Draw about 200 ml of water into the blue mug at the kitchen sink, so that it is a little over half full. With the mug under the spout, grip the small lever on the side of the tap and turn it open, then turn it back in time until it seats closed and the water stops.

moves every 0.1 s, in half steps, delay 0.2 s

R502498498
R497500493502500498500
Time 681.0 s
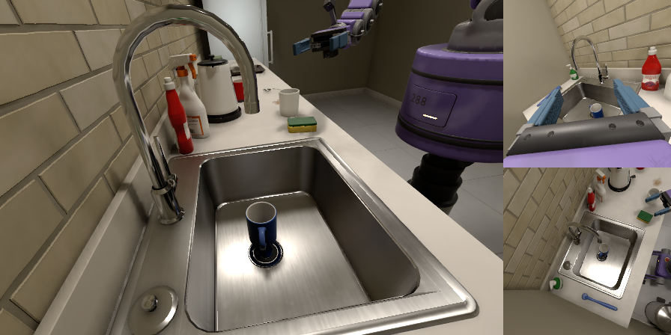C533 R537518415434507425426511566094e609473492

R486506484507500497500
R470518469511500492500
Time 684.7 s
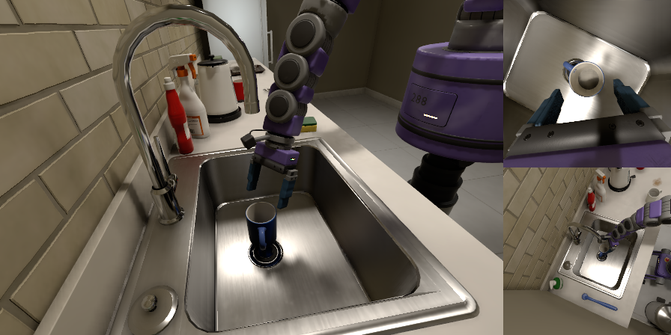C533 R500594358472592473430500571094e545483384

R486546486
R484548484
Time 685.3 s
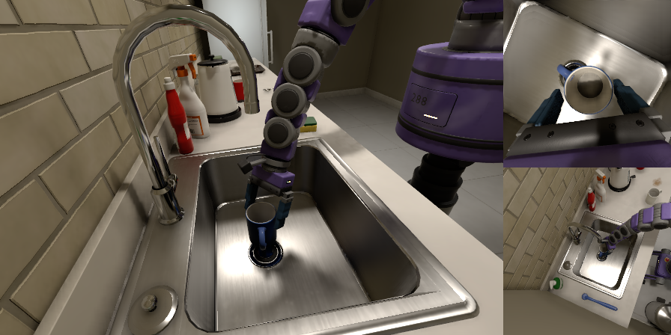C533 R497608354473593473430500571094e542497381

R492512497
hold
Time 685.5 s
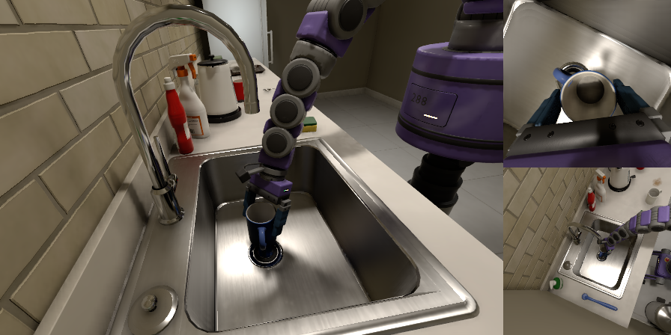C533 R496614352473593473430500571094e541504380

hold
hold
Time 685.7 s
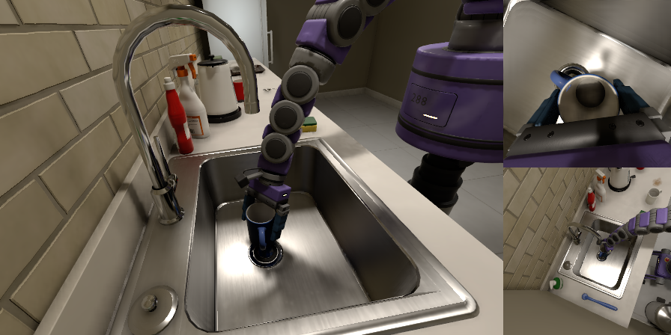C533 R495615352473592473430500571094e541505380

hold
R502498502
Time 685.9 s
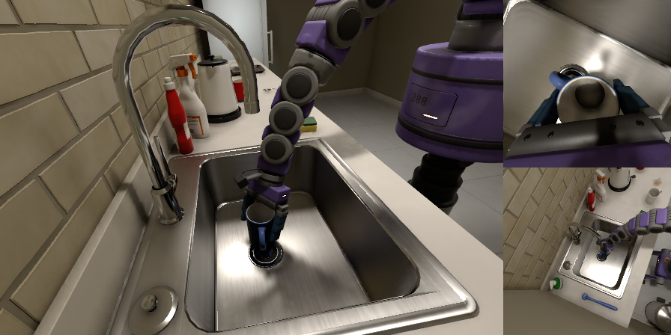C533 R495615352472592473430500572094e541505380

hold
R502498500
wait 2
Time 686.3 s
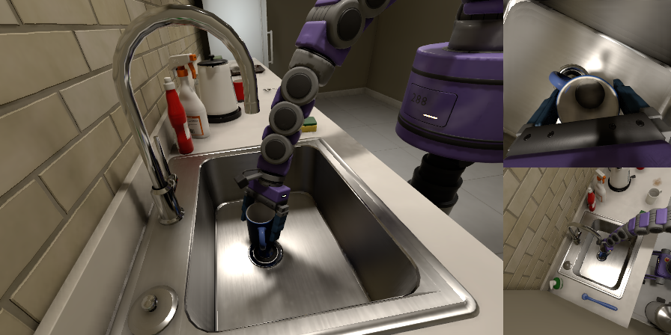C533 R494615351472592473430500572094e541505380

hold
R502496502500500500460
R502496502500500500460
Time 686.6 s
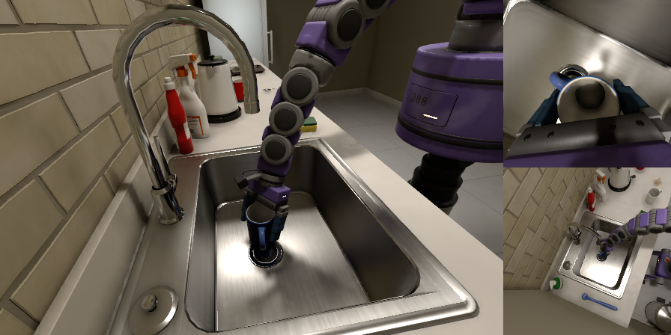C533 R494615351472592473430500572094e541505380

R502496500500500500460
R504498501500500500490
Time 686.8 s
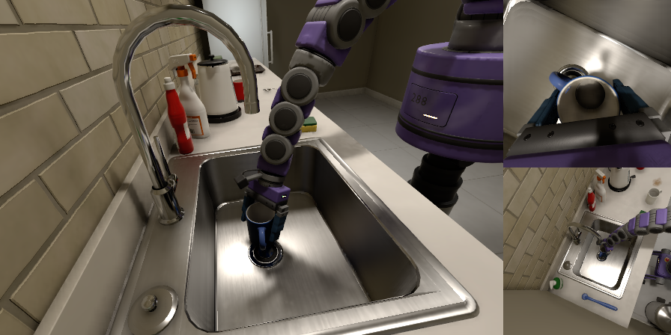C533 R494615351472592473430500572088e541505380

R504498503500500500490
R503498505500500500490
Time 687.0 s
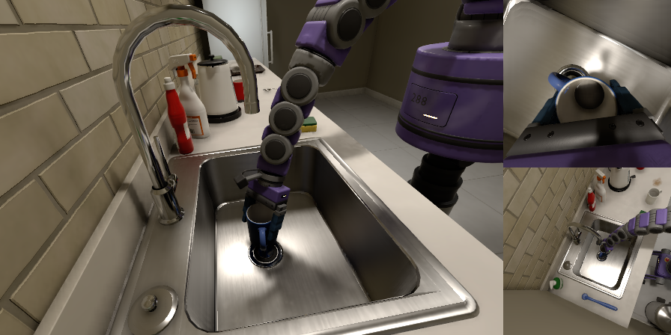C533 R494615351472592473430500572082e541505380

R502494502
R502488502
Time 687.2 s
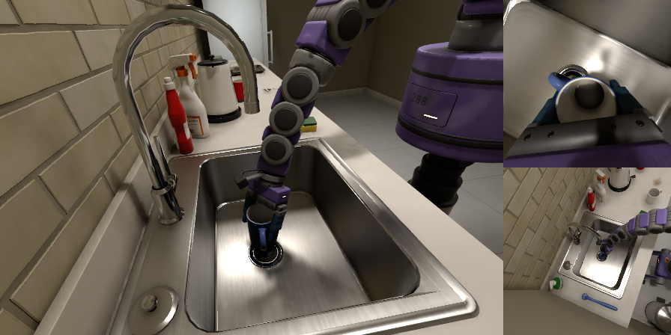C533 R494615351472592473430500572082e541505380

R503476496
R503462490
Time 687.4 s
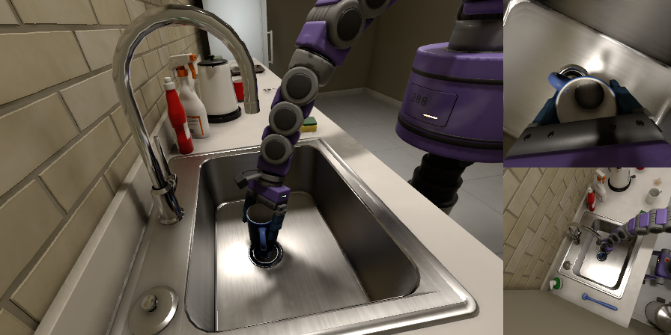C533 R494615351472592473430500572082e541505380

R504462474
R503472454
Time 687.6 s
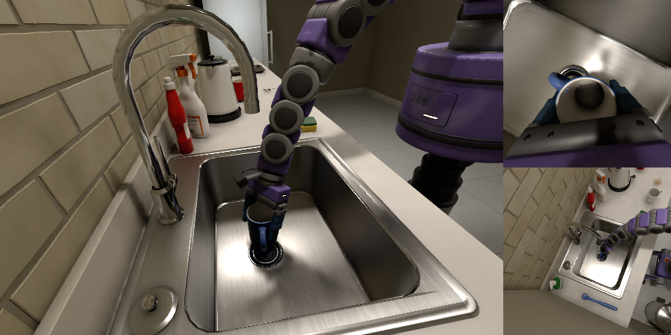C533 R495613351472592473430500572082e541504379

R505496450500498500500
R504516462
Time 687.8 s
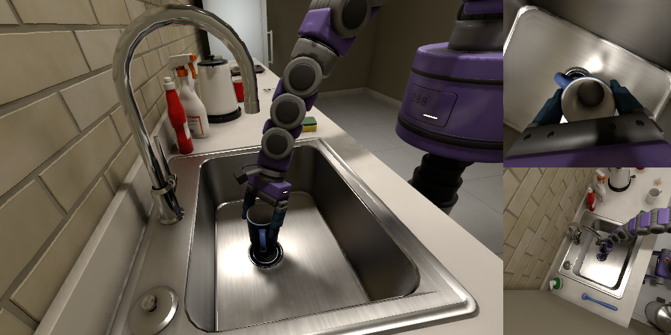C533 R495609347472592473430500572084e542500375

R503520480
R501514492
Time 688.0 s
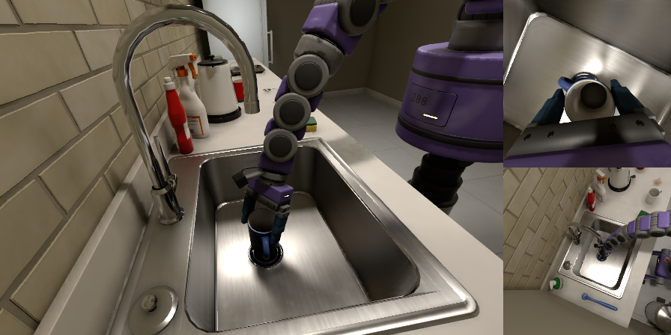C533 R495609342473592473430500571085e543500372

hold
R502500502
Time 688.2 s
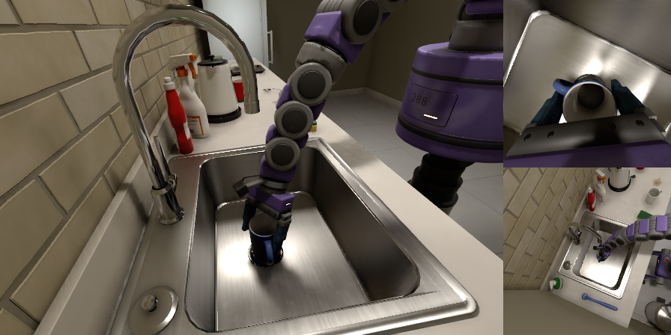C533 R495612340473593473430500571087e543503370

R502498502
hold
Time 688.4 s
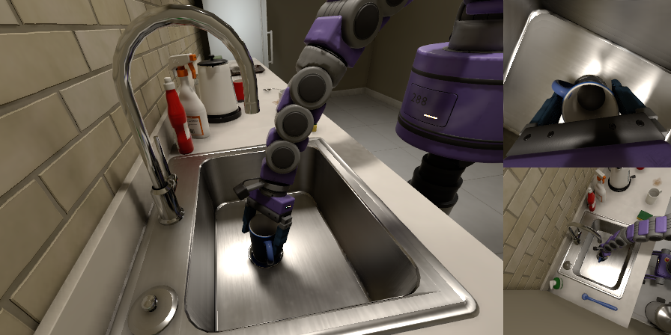C533 R495613339473592473430500571088e544504370

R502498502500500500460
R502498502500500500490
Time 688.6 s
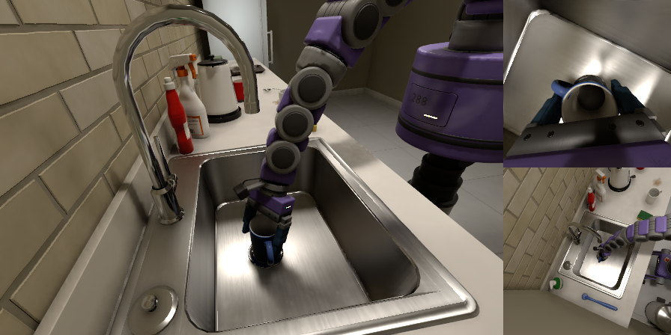C533 R495613340473592473430500571083e543505370

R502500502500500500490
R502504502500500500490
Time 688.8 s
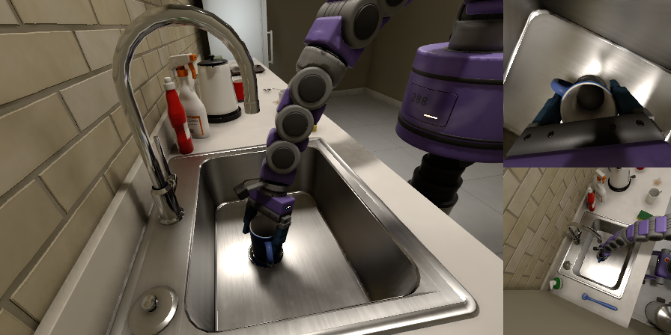C533 R495613339473592473430500571082e543505370

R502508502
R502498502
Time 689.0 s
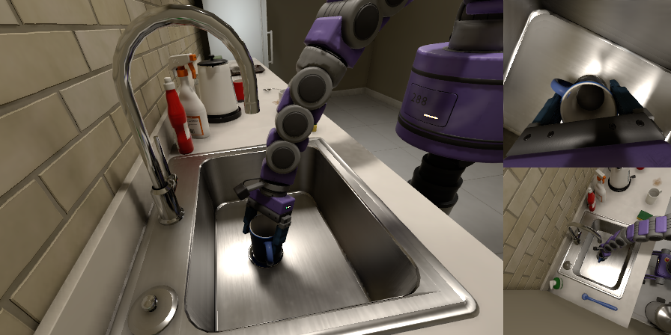C533 R495613339473592473430500571082e543505370

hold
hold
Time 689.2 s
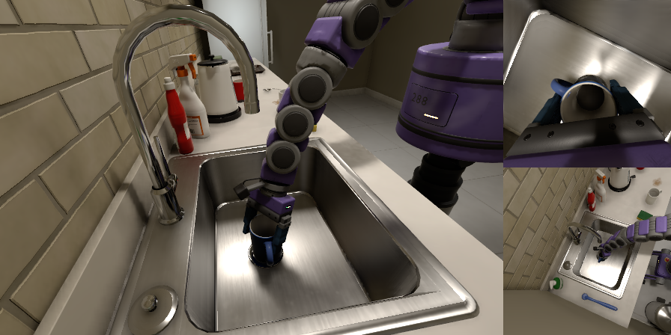C533 R495613339473592473430500571082e543505370

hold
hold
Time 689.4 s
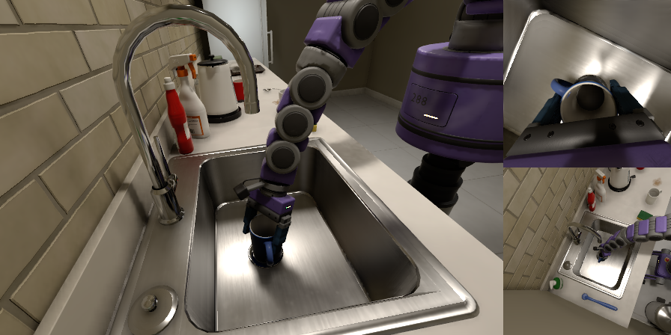C533 R495613339473592473430500571082e543505370

hold
R502498502500500500514
hold
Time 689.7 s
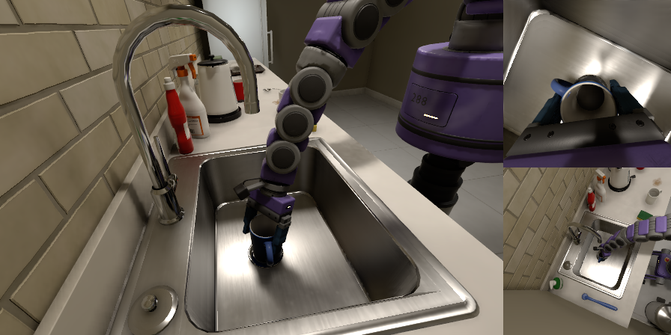C533 R495613339473592473430500571082e543505370

hold
hold
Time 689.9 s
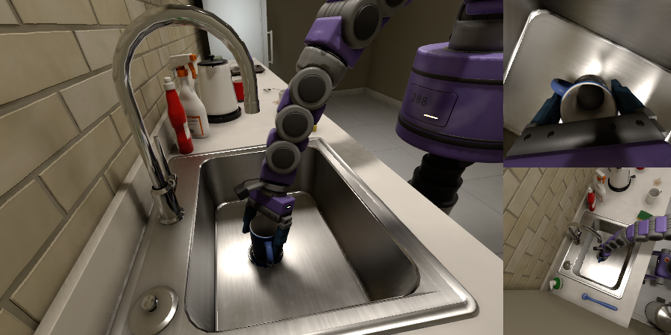C533 R495613340473592473430500571091e543505370

hold
hold
R502492502
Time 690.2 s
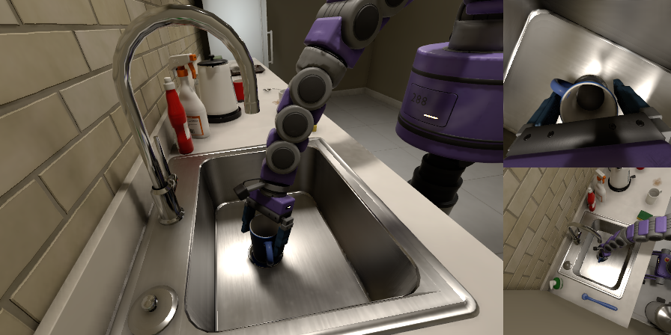C533 R495613340473592473430500571094e543505370

R505482505
R510468512
R515448518
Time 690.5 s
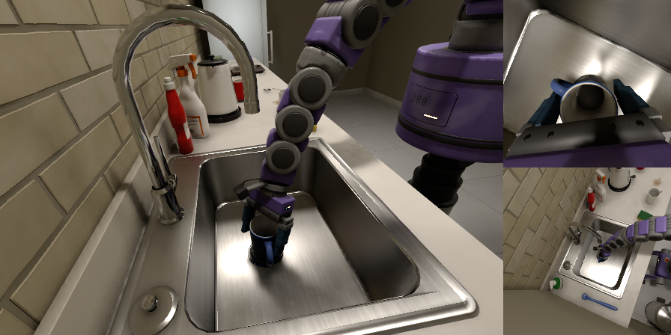C533 R495613340473592473430500571094e544504370

R521432523
R523422526498500500500
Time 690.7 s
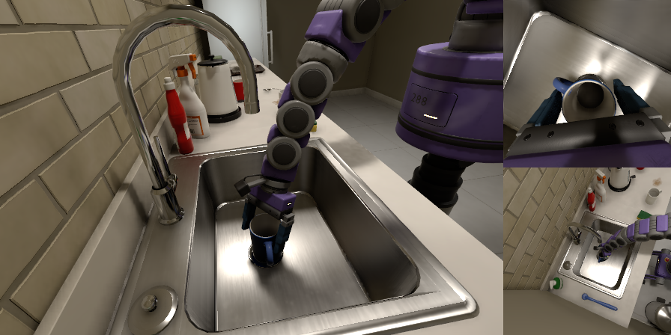C533 R496610340472592473430500571094e544501371

R517418533498502502500
R506418543495504503500
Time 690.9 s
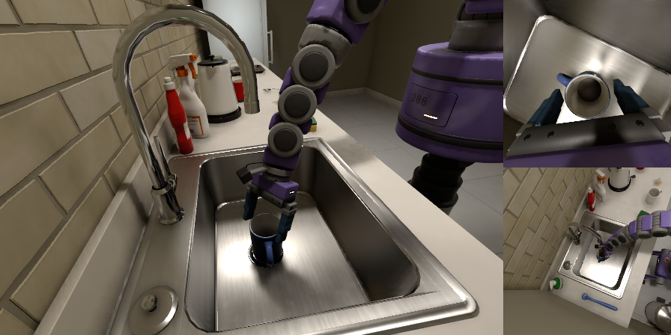C533 R498603343472592473430499571094e544493373

R494418554493508505500
R479422562491512507500
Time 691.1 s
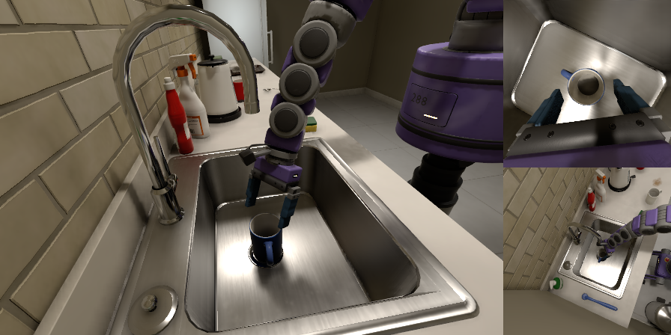C533 R500592347470591472430500572094e546480379

R468424566491514509500
R458424565488514510500
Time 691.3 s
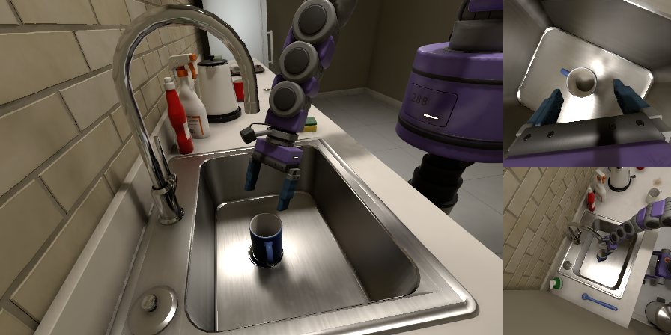C533 R498583353467589470433500574094e547474387

R450422553488514512500
R442424538488514510500
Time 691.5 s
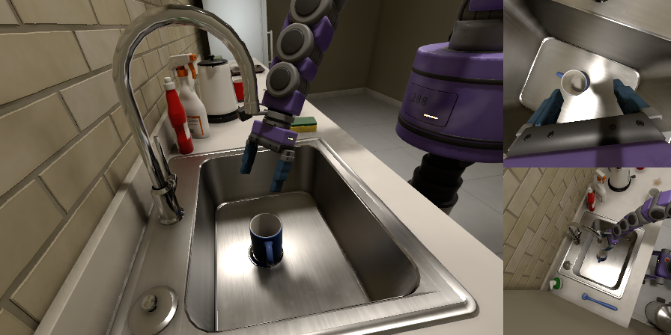C533 R494575360462587469437501578094e548469396

R432420520488512510500
R427422503488512510500
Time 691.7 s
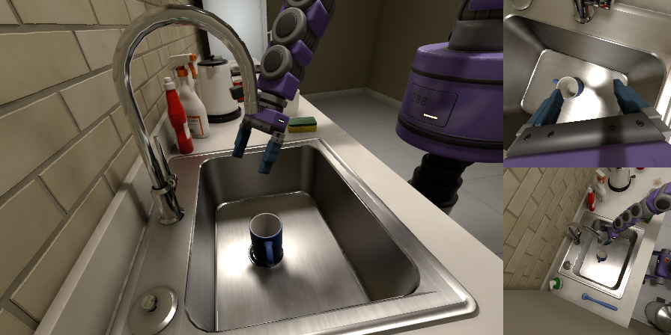C533 R490569364458584467440501580094e548467399

R424426493488510510500
R423430485489510508500
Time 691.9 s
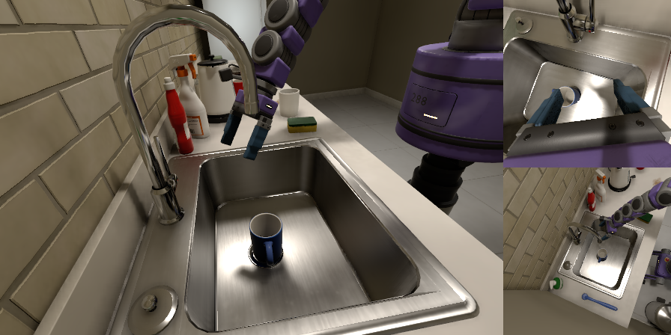C533 R481559366452581465445503583094e547461401

R424430479489510508500
R433438478491508509500
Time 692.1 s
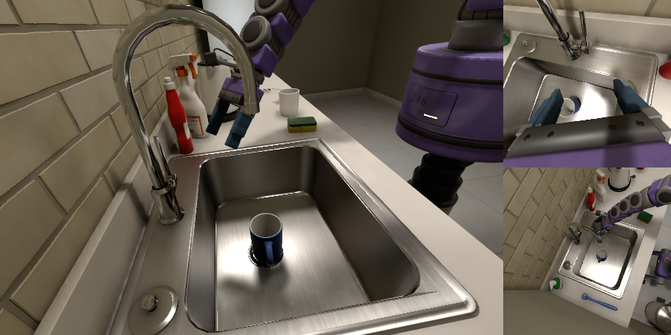C533 R475553365449578464447504585094e546460400

R442448481493506509500
R463466489493504505500
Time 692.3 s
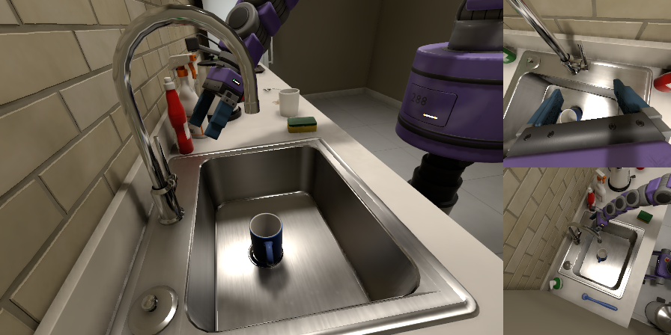C533 R464545362445575463451507587094e543458396

R479478493
R492488497498502502500
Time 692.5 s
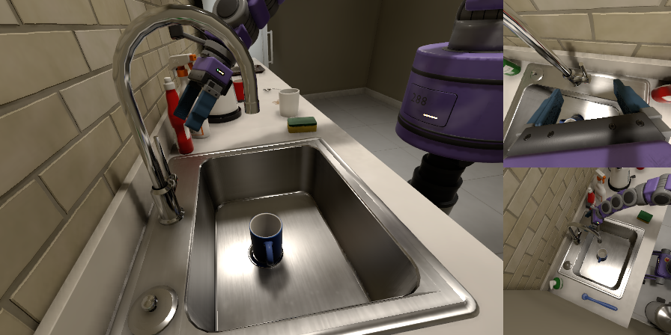C533 R460541361443573463452507587094e542458396

hold
hold
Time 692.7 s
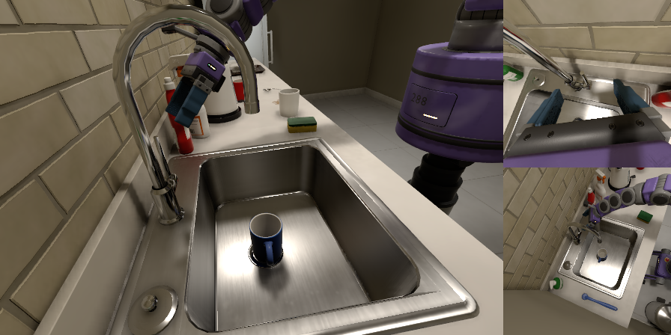C533 R457538360442572462452508588094e542458395

R497504495500500502460
R488514488500500500460
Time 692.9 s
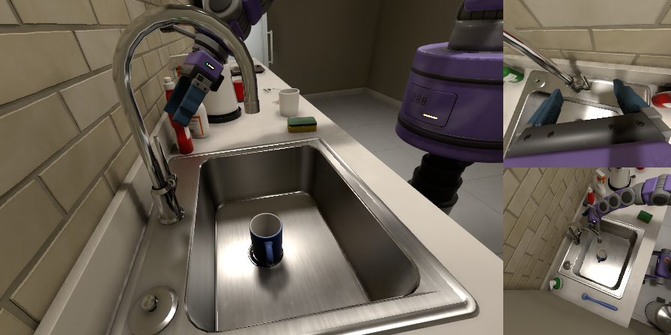C533 R457538360442572462453508588094e542458395

R479524479500500500460
R470528473500500502460
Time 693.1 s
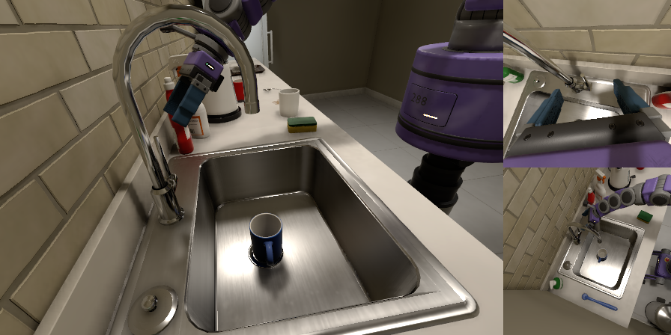C533 R456539359442572462453508588086e540461394

R470532473498500502460
R471532478
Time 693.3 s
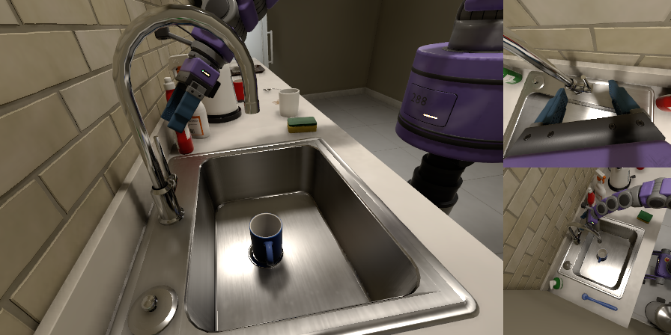C533 R454541357442572462453508588073e539463393

R476528482500500502500
R480524487
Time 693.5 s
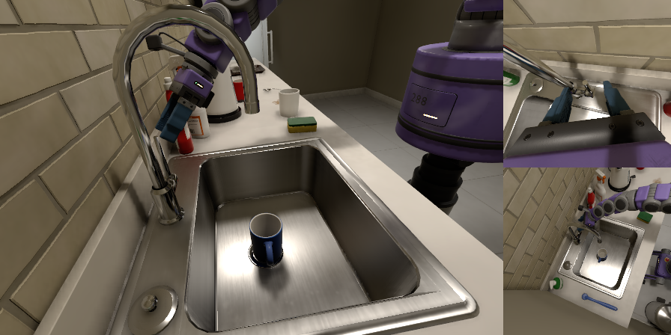C533 R449546353442572462453509588050e536472390

R485514492
R492508497
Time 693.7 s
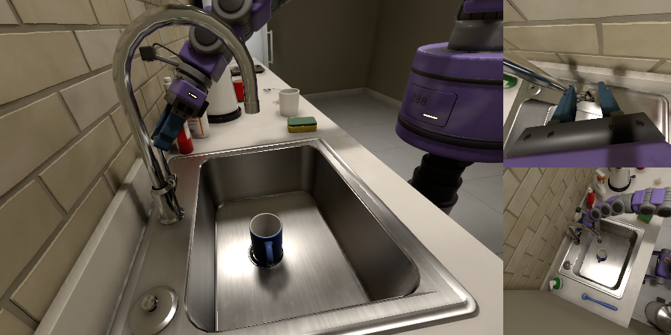C533 R447549351442572462453509588037e535475389

R496498499
hold
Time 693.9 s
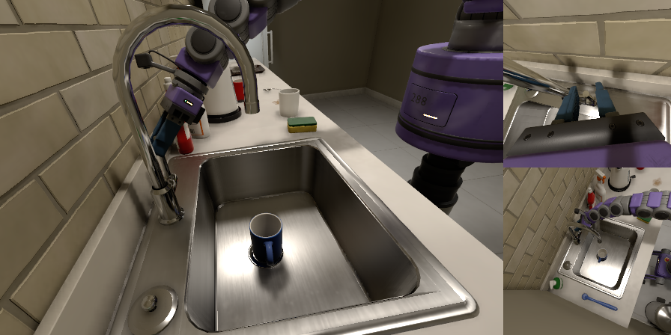C533 R445552350442572462453508588033e534479388

hold
hold
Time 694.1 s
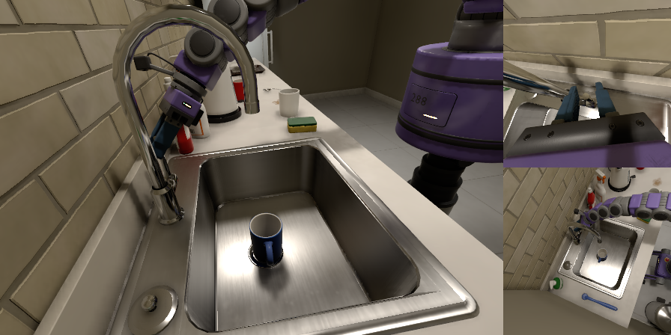C533 R445552350442572462453508588033e534480388

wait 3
R502494502
hold
R502496502
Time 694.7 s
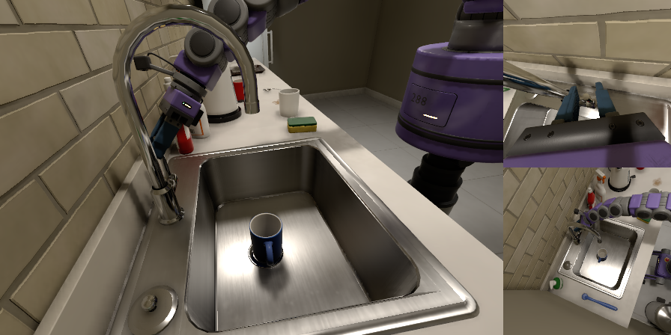C533 R445552350442572462453508588033e534480388

hold
hold
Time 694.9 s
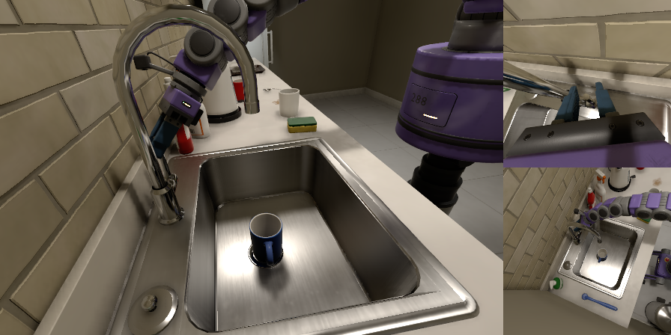C533 R445552350442572462453508588033e534480388

R502496502500500500467
hold
hold
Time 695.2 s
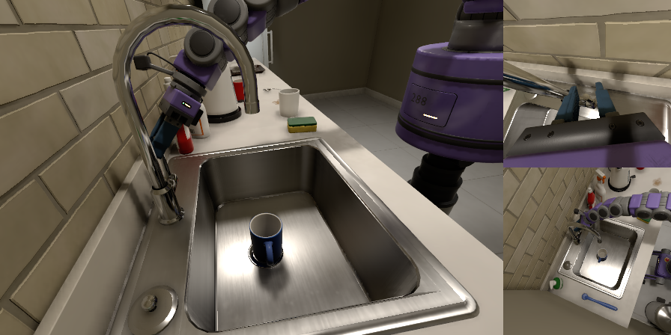C533 R445552350442572462453508588033e534480388

hold
hold
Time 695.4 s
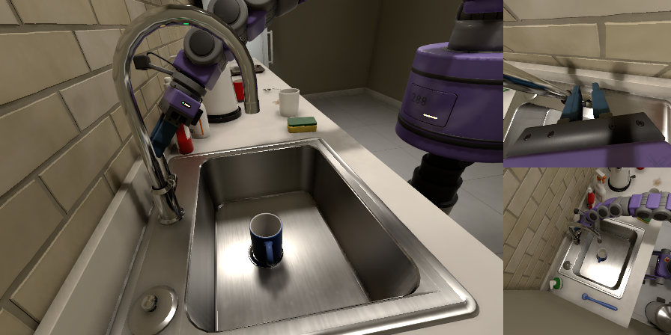C533 R445552350442572462453508588015e534480388

hold
R506496501497498504500
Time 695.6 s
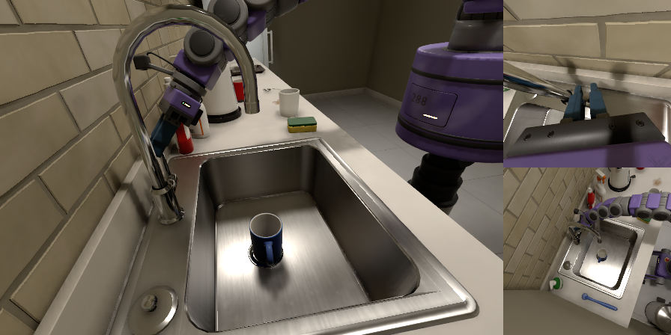C533 R445552350442572462453508588015e534480388

R512496502499496508500
R520496501500494512500
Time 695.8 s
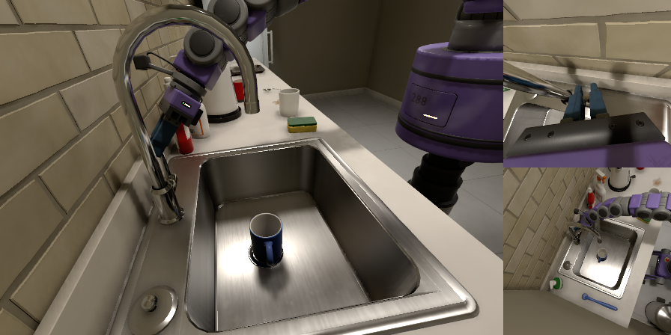C533 R445552350441572462453508588015e534480388

R526496502502494514500
R530498504504492517500
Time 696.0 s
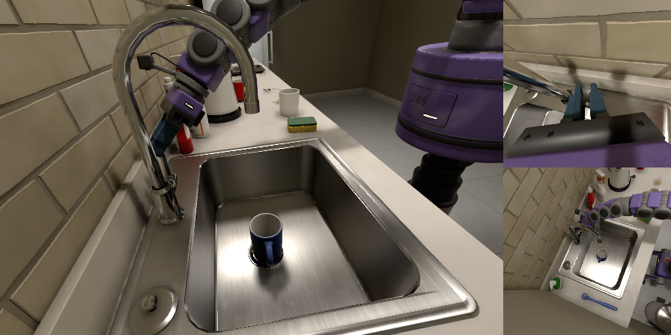C533 R445551350439569461452506587015e535479389

R527500508506492517500e520510517
R527502510506494515500
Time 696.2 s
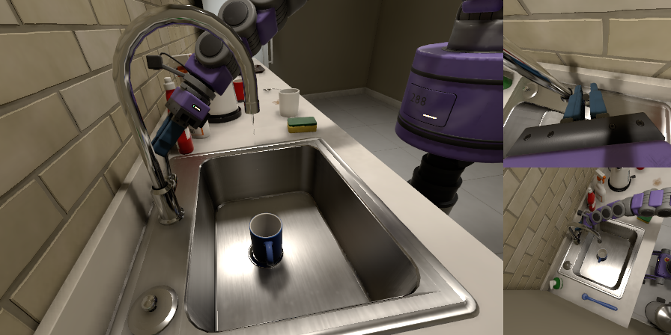C533 R447551350435565461450502587015e536477390

R523502505504494513500
R519502505502494510500
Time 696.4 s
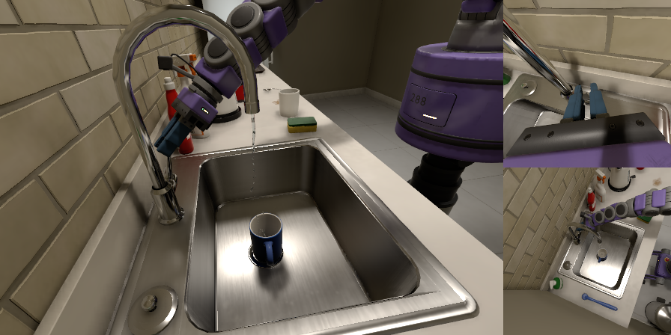C533 R450552350432562461449497586015e539478392

R518502505501494508500
hold
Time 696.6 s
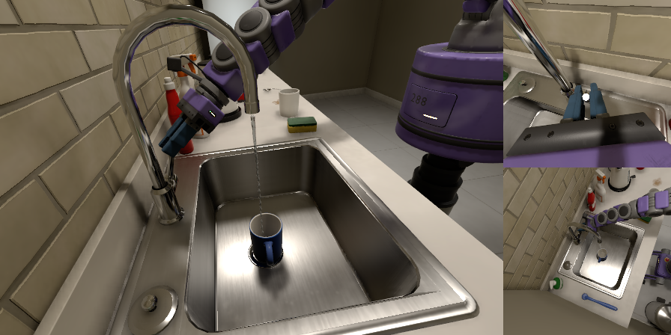C533 R451552351429559461448493585015e542480394

hold
hold
